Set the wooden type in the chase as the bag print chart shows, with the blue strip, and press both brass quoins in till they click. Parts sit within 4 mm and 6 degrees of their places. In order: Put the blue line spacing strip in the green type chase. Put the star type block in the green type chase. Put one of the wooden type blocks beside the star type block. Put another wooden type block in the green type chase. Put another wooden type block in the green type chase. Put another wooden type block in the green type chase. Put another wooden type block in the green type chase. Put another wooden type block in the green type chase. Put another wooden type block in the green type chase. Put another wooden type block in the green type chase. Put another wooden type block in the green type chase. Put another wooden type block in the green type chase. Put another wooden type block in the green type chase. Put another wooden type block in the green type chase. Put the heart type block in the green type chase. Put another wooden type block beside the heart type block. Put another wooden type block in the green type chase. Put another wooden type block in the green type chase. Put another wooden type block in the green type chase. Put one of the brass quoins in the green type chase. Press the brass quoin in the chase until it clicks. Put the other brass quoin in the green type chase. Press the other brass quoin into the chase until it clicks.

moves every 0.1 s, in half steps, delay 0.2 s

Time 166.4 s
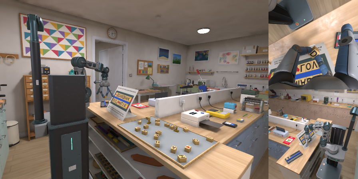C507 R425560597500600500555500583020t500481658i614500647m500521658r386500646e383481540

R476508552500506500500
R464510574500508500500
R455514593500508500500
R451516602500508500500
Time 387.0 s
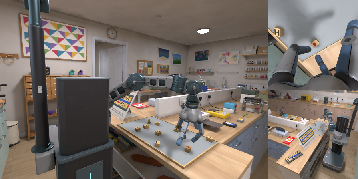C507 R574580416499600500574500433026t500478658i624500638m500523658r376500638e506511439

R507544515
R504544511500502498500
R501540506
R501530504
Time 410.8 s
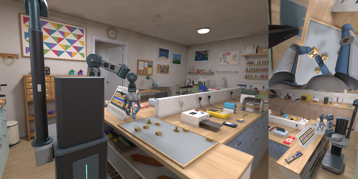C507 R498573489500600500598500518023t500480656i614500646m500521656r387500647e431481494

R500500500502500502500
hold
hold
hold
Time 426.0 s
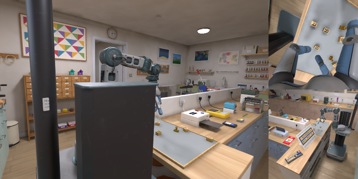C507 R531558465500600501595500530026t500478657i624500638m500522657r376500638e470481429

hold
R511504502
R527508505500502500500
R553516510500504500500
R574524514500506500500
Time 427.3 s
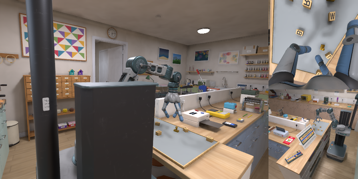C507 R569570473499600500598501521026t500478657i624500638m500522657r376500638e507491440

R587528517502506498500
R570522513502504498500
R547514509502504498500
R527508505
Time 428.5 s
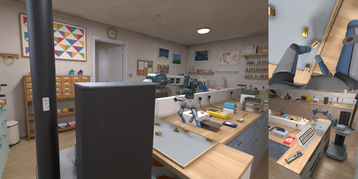C507 R597579478500600500599500515026t500478657i624500638m500522657r376500638e533510444

R499546515
R498544511
R499540506
R498530502
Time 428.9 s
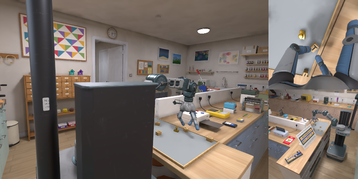C507 R597587480500600500599500515026t500478657i624500638m500522657r376500638e534513446

R500520500
R500510500
R500504500
hold
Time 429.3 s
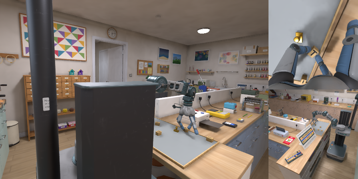C507 R596594481500600500599500515026t500478657i624500638m500522657r376500638e534515447

R500500500
Rt500505500m500495500
hold
Rt500505500
Rt500502499m500497499r501500501
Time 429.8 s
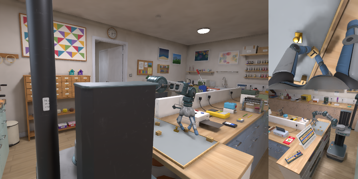C507 R596594481500600500599500516025t500478657i624500638m500522657r376500638e534515447

Rt500502498i497500503m500496497r504500504
Ri496500504r505500505
Ri495500505m500496498r507500506
Ri494500505m500497499r503500503
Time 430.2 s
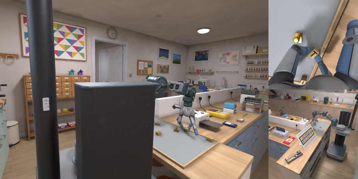C507 R596594481500600500599500516021t500480658i624500638m500520658r377500639e534515447

Ri497500502
Rr502500501
Ri498500502r501500500
R500498500i496500503r501500500
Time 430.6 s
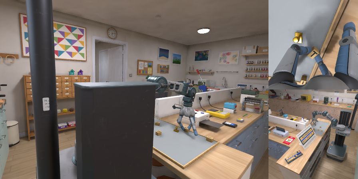C507 R596594481500600500599500515021t500480657i617500644m500520657r382500643e534515447

R500486500r503500502
R500470500i499500501m500496498
R498448498i499500500
R491434498
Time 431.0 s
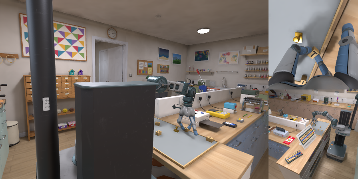C507 R597593481500600500599500516021t500480657i614500646m500520657r384500644e534515447

R472438491500496502500i500500499
R448454486498494502500i501500500
R420464477498492500500
R398464471500492500500
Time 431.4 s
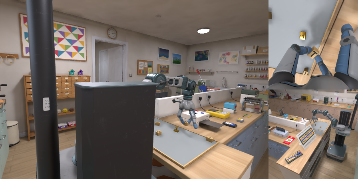C507 R594581481500600501599500516021t500480657i613500646m500520657r386500646e531509445

R387464467500490500500
R385464466498490500500i503500497
R385466466498490502500
R383466466498490502500
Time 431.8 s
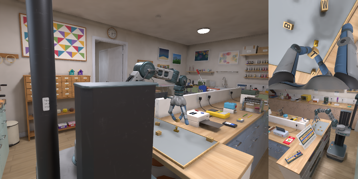C507 R575574475501600501597499523021t500480657i615500646m500520657r386500646e512494441

R385466466498488502500
R390468469498490502500
R405472472496492503500
R422476477496494503500
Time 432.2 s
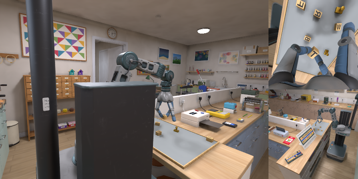C507 R551567468501600501595499530021t500480657i618500644m500520657r386500646e488483435

R446484484498494502500
R469490490
R487496494
R496500499
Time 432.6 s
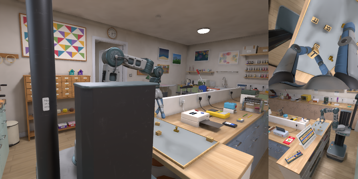C507 R534562463500600501594499535021t500480657i618500644m500520657r386500646e472481429

hold
hold
hold
B503500500
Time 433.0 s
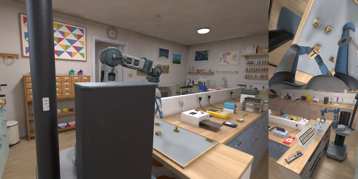C507 R532561463500600500593500536021t500480657i618500644m500520657r386500646e470481428

B508500500
B514500500
B520500500
B526500500
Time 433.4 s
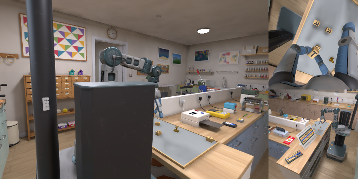C507 R531561464500600500593500535021t500480657i618500644m500520657r386500646e470481430

B531500500
B536500500
B542500500
B547500500
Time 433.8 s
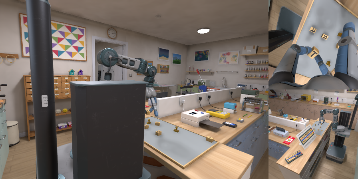C507 R524561473500600500593500535021t500480657i618500644m500520657r386500646e463481439

B551500500
B555500500
B558500500
B561500500
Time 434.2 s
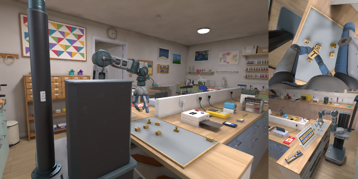C507 R512561489500600500593500535021t500480657i618500644m500520657r386500646e451481455

B565500500
B568500500
B569500500
B570500500
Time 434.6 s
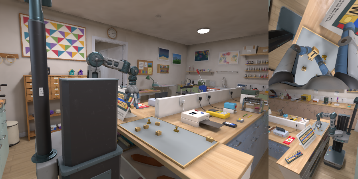C507 R496561510500600500593500535021t500480657i618500644m500520657r386500646e434481476

B572500500
B573500500
B572500500
B571500500
